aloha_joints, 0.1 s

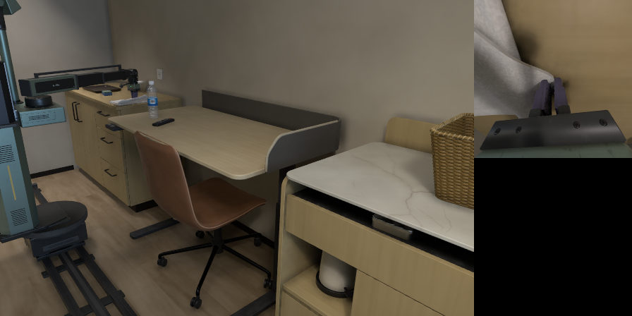R joints -24 211 211 0 -90 14, 798 337 440, 0 -1 -100, -18 98 -1, 9. Torso joints 586. Base. Camera -420 -2339 915, 61 72 -33, 76 -65 0
[-0.425, 0.211, 0.211, -0.007, -1.572, 0.245, 0.10, 0.586, 0.000, 0.000, 0.000]

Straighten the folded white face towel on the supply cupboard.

[-0.417, 0.211, 0.211, 0.003, -1.572, 0.237, 0.06, 0.586, 0.000, 0.000, 0.000]
